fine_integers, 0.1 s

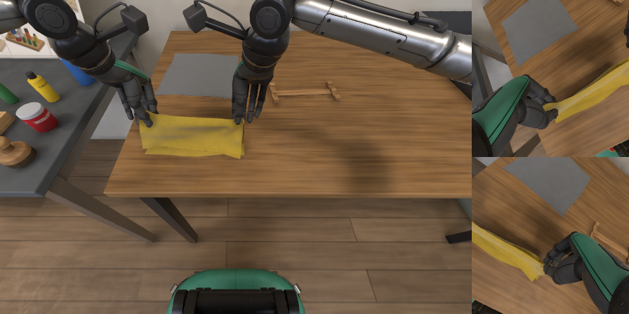R 490 -5 85, -39 13 -91, 92 5 -38, 0, tips 15 42 123, 21 55 126, 4 55 125, -13 50 122, -27 52 110. L 487 194 83, -39 -12 -91, -92 5 39, 0, tips 16 -38 123, 23 -51 126, 3 -51 125, -13 -47 122, -28 -49 109. Base. Head 0 43. Camera 179 0 391, 56 0 -83, 0 -100 0
49033,-528,8485,-19229,-19694,2592,0,1547,4167,12306,2102,5500,12553,421,5451,12459,-1251,4969,12186,-2712,5199,10960,48661,19379,8256,19165,-19720,-2650,0,1586,-3830,12347,2304,-5109,12564,330,-5051,12493,-1273,-4741,12192,-2770,-4934,10949,0,0,0,-10,7491

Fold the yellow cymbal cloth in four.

49343,-523,7651,-19168,-19604,2713,0,1688,5876,11588,2052,4348,12116,430,5016,12265,-1251,5045,12187,-2702,5197,10961,48668,19382,7524,19106,-19600,-2786,33,1714,-5756,11557,2013,-3954,12022,414,-4475,12202,-1272,-4820,12189,-2775,-4929,10949,14,16,1,-8,7491
